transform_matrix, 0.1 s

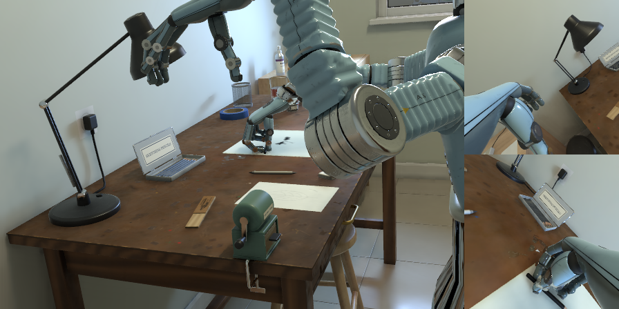R 654 -348 14, -15 -6 -99, 92 35 -16, 3, tips 15 74 127, 25 93 124, 6 93 125, -10 62 89, -14 64 75. L 484 352 357, 0 0 -100, -100 0 0, 108, tips 16 -23 126, 25 -155 127, 7 -155 127, -11 -156 122, -28 -156 103. Camera 84 1124 483, 40 -87 -29, -92 -39 -10
right matrix: -0.353 0.924 -0.148 0.654 0.936 0.348 -0.058 -0.348 -0.002 -0.159 -0.987 0.014; gripper: 0.003; thumb: 0.015 0.074 0.127; index: 0.025 0.093 0.124; middle: 0.006 0.093 0.125; ring: -0.010 0.062 0.089; little: -0.014 0.064 0.075
left matrix: 0.000 -1.000 0.000 0.484 -1.000 0.000 -0.001 0.352 0.001 0.000 -1.000 0.357; gripper: 0.108; thumb: 0.016 -0.023 0.126; index: 0.025 -0.155 0.127; middle: 0.007 -0.155 0.127; ring: -0.011 -0.156 0.122; little: -0.028 -0.156 0.103

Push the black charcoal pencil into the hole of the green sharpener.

right matrix: -0.353 0.923 -0.150 0.654 0.935 0.349 -0.057 -0.348 0.000 -0.160 -0.987 0.011; gripper: 0.000; thumb: 0.014 0.080 0.125; index: 0.024 0.091 0.124; middle: 0.006 0.090 0.123; little: -0.014 0.064 0.076
left matrix: 0.000 -1.000 -0.001 0.485 -1.000 0.000 0.000 0.351 0.000 0.001 -1.000 0.357
